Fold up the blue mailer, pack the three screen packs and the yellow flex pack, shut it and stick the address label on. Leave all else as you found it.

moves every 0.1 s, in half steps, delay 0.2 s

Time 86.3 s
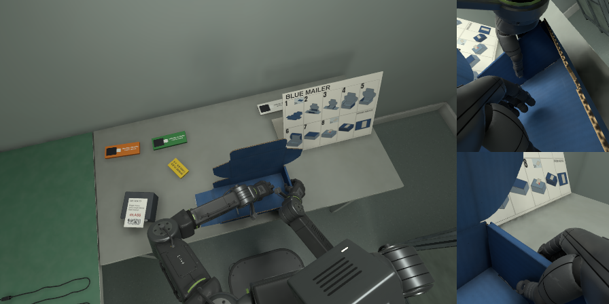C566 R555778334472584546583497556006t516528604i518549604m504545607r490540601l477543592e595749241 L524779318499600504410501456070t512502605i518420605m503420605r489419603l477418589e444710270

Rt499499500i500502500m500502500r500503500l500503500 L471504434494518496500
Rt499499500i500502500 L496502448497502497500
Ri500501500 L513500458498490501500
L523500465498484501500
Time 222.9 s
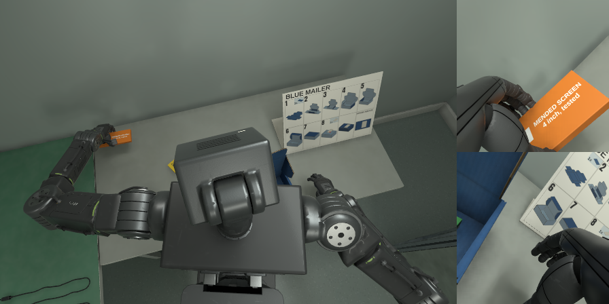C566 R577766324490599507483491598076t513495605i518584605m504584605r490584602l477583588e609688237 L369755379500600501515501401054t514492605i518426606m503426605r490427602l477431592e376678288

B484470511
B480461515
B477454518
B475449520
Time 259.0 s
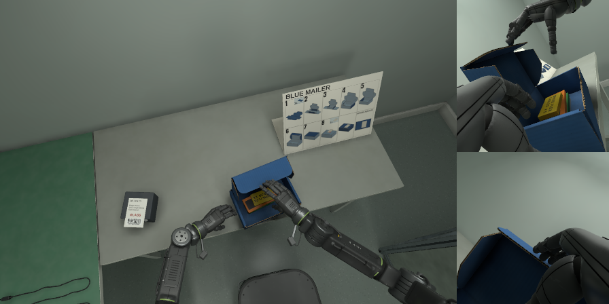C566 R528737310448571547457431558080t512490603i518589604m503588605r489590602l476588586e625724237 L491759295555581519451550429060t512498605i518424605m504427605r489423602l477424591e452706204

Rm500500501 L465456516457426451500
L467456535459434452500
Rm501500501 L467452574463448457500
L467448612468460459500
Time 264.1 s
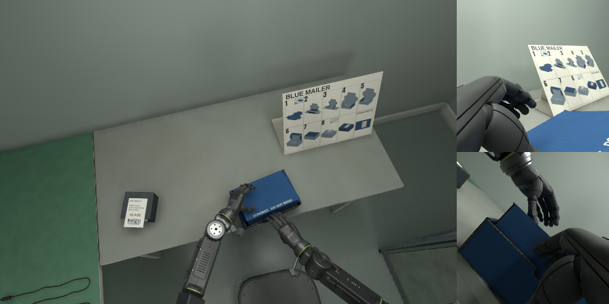C566 R540768285468584544450446567080t512490603i518589604m503590605r488593602l476588586e626724206 L516754312572564527495543410062t514498604i518424605m504424605r489423602l477424591e467716211

R600474518 L510538492511510511500t498504500
R563482512 L506524493t498503500
L503514492503504503500t497502500
L504512494
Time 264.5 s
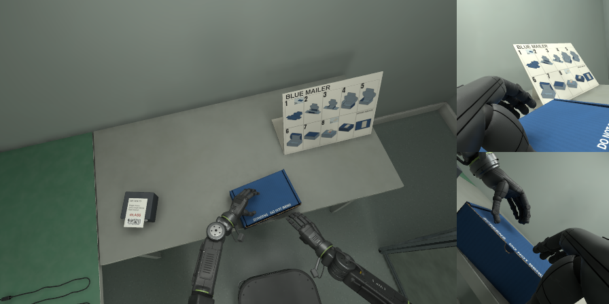C566 R558764287467584544450445567080t512490603i518589604m503590605r489591602l476588586e641719208 L518761310570567526486549414062t515498604i518424605m504424605r489423602l477424591e473719211

L506486498t494506499
L505440502t493508499e457478496
L504420505t494509499e443470497
L501432502t499501500
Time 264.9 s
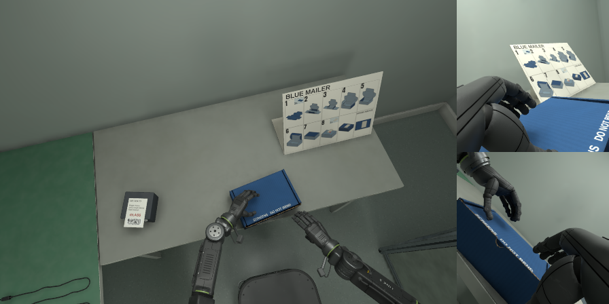C566 R560763287467584544450445567080t512490603i518589604m503590605r489591602l476588586e642719207 L518761309569567525484549414060t513496604i518424605m504424605r489423602l477424591e471718211

Lt502497501
R501498497 Lt503496501
hold
hold
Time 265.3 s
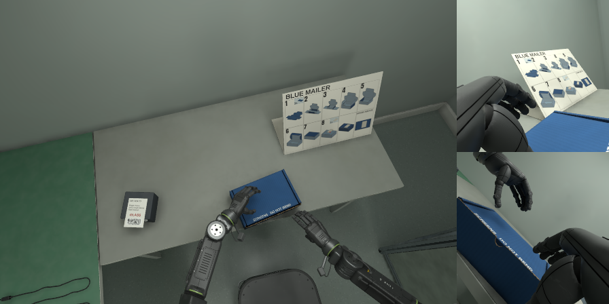C566 R560763288467584544450445567080t512490603i518589604m503590605r489591602l476588586e642719207 L518751310569567526484550415064t511500604i518424605m504424605r489423602l477424591e465715211

hold
hold
L499498496
R499498496
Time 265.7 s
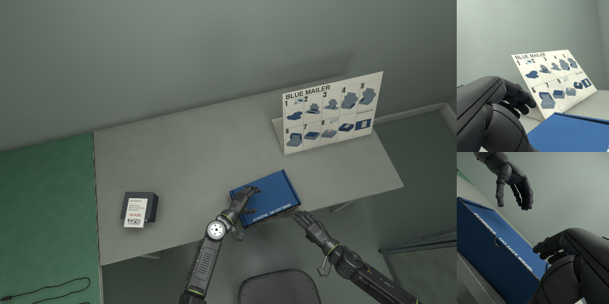C566 R560763288467584544450445567080t512490603i518589604m503590605r489591602l476588586e642719207 L518751310569567526484550415062t512498605i518424605m504424605r489423602l477424591e465715211

hold
hold
hold
R505494491t500502501i500497501m500497500r500497500l500498501 L476494462505492502500t500498500i500503500m500503500r500503500l500504501
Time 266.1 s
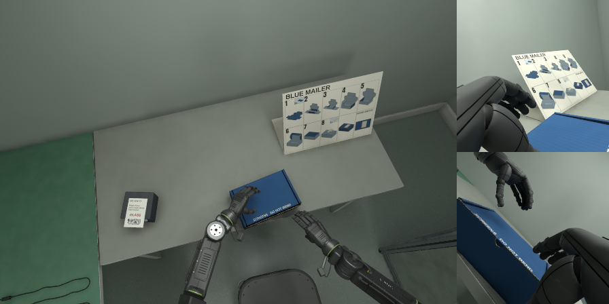C566 R560763287467584544450445567080t512490603i518589604m503590605r489591602l476588586e642719207 L518751310569567526484550415062t512498605i518424605m504424605r489423602l477424591e465715210

R509488484t500508501i500492501m500491500r500491500l500494503 L452490424508484503500t500492500i500509500m500508500r500509500l500511501
R510482477t500512501i500488501m500487500r500488500l500492504 L432486396512478504500t500489500i500512500m500512500r500512500l500513501
R510480470t500512501i500490500m500487500r500489500e522486489 L426482385513476506500t500489500i500512500m500512500r500512500l500504500
R510480472m500488500r500489500l501494503e520486490 L426482385515476505500t500490500i500505500m500505500r500505500l500503500
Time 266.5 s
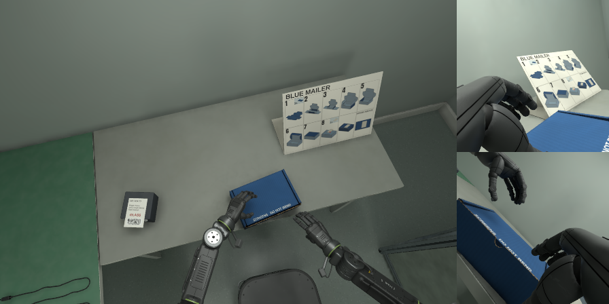C566 R561761285467584544450446567069t512497604i518578607m504579605r489580602l476582589e643718206 L510749299566567535491553416045t512490605i518433605m504433605r489433602l477435592e462714198

R510482477i500494499m500488500r500488500l501491502e517486489 L431484392513476506500t500497500i500504500m500505500r500504500l500502500
Rt500503498i500490499m500488500r500488500l500486502e511492489 L452490422510482503500t500497500
R505494491t500507499i500489500m500488500r500488500l500486501 L473496455m500501500r500502500
Rt500509500i500488500m500488500r500488500l500488500 Lt501490498i500506499m500503499
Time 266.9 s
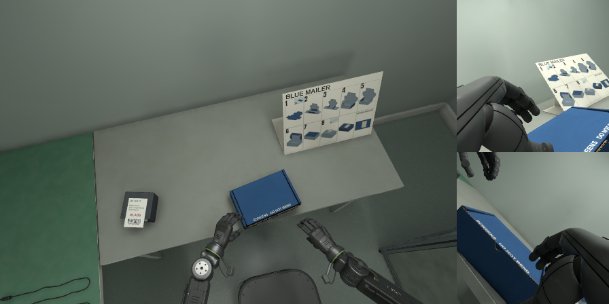C566 R562759282467584544450445567052t513504605i518571605m504567605r489568602l477571592e646715204 L500747284560566546499558419033t512484605i518438605m504439605r489438602l477437592e465712176

Rt500511500i500488500m500488500r500488500l500489500 L496500495t500497500i500501500m500501500
Rt500511500i500488500m500489500r500488500l500489500 Lt501500500m499500500
Rt500511500i500488500m500495500r500494500l500490500 Lt500504501
Rt500512500i500494500m500496500r500495500l500494500 Lm500499500
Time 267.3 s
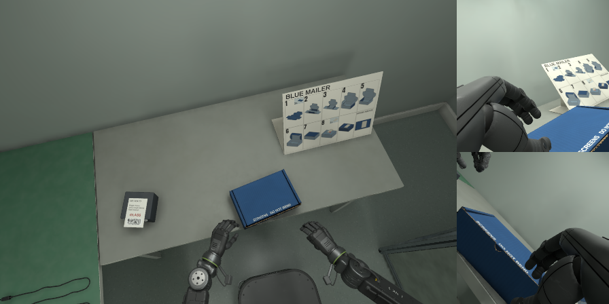C566 R562759281467584544450445567025t513516605i518556605m504552605r489554603l477557592e646715203 L499747282559565548500559419027t513480604i518441605m503440605r489439602l477437592e467712173

Rt500511500i500495500 B501503500
Rt500504499i500496499m500497500 B502510500
Ri500499500m500499500 B504519499
Rt500503499i500499499 B505527499
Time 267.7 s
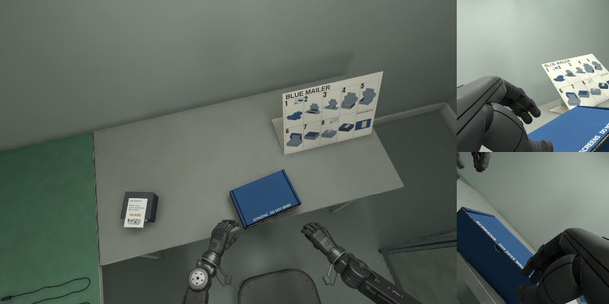C566 R561759281467584544450445567008t513528605i518548606m504548605r489549603l477551592e645715203 L498747282559566548500559419030t513482605i518440605m503439605r489439602l477437592e465712173

Rt501510498i500496499m500498499 B507535499
R494498500t502517495i499492497m500496498 B509543499
Rt500498501i500501501m500501500 B510550499
Rt499495502i500504501m500502501 B511556499
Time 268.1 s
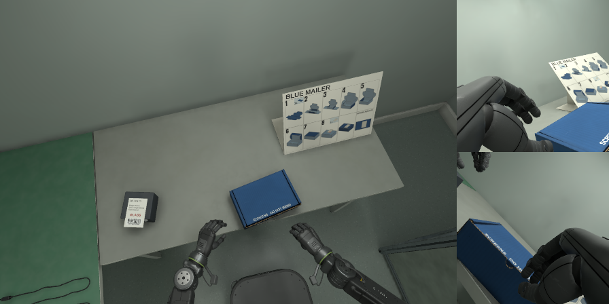C566 R547759281467584544450445567000t513535603i518544604m504546605r489549603l477551592e630715203 L483747282559565548500559419030t513482605i518440605m503439605r489439602l477437592e450712173

B512560499
Rt500498501 B513563498
B513564498
B513565499
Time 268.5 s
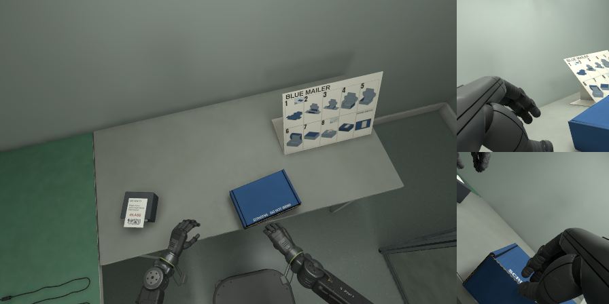C566 R521758282468584544450445567005t512530605i518548605m504548605r489549603l477551592e604715203 L457747283559565547499559419030t513482605i518440605m503439605r489439602l477437592e424712174

B513565499
B513563498
B513560498
B512555499
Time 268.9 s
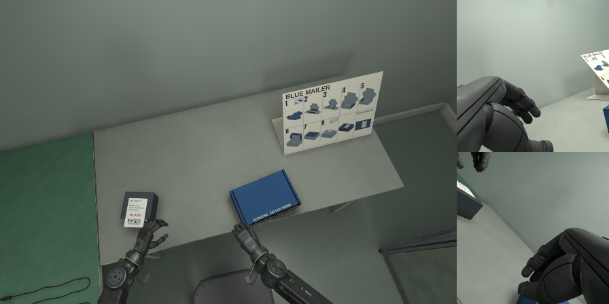C566 R493758282468584544451445568005t513530605i518548605m504548605r489549603l477551592e576715203 L429747283559565547499559419030t513482605i518440605m503439605r489439602l477437592e396712175

B510550499
B508543499
B507536499
B506528499
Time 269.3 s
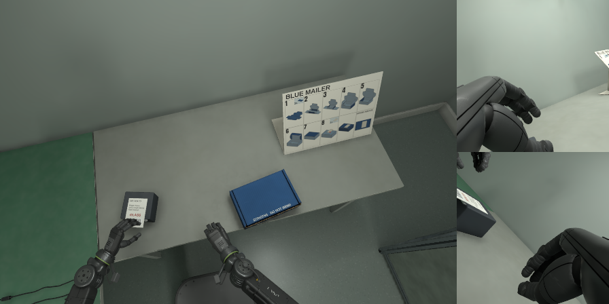C566 R468759282468584544451446568005t513530605i518548605m504548605r489549603l477551592e554715203 L405747284560565547499559419030t513482605i518440605m503439605r489439602l477437592e373712175

B504520500
B502510500
hold
hold
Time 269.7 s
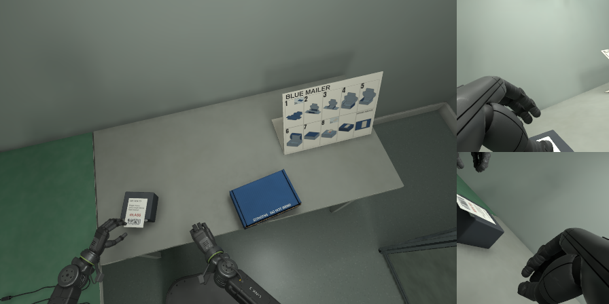C566 R461759282468584544451446568005t513530605i518548605m504548605r489549603l477551592e545715203 L397747284560565547499559419030t513482605i518440605m503439605r489439602l477437592e364712175

hold
hold
hold
hold
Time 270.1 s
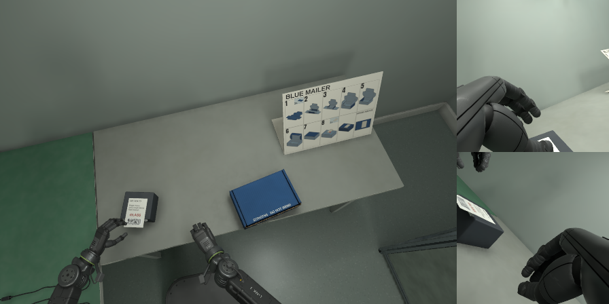C566 R462759282468584544451445568005t513530605i518548605m504548605r489549603l477551592e545715203 L399747284559565547499559419030t513482605i518440605m503439605r489439602l477437592e364712175

hold
hold
L502524495517500500500
L501550491534502499500
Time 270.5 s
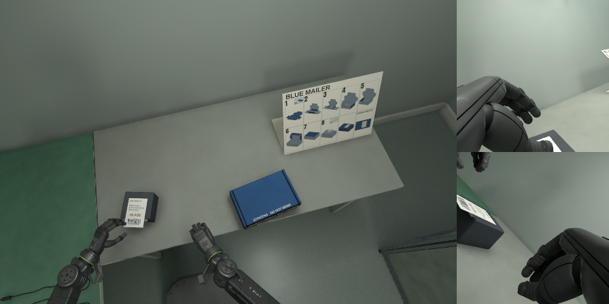C566 R462758282468584544451445568005t513530605i518548605m504548605r489549603l477551592e545715203 L398747284560565547498559419030t513482605i518440605m503439605r489439602l477437592e364712175

L499572487547502499500
L502578488553502498500
L505584496549500500500
L505584507543500500500
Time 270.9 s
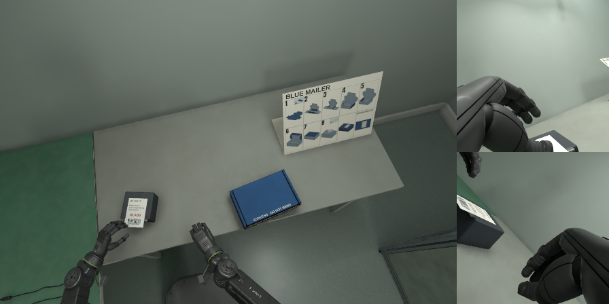C566 R462758282468584544451445568005t513530605i518548605m504548605r489549603l477551592e545715203 L398758283561551561498577437030t513482605i518440605m503439605r489439602l477437592e384722178

L504562522528500500500
L503534533
L501512540504500500500e492504551
L500502539
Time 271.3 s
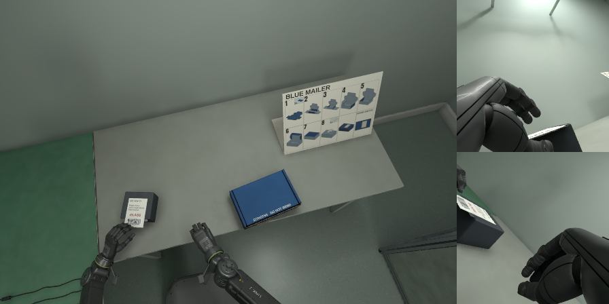C566 R462759282468584544451445568005t513530605i518548605m504548605r489549603l477551592e545715203 L398767286561541568499586450030t513482605i518440605m503439605r489439602l477437592e391726192

L500498528
hold
hold
hold
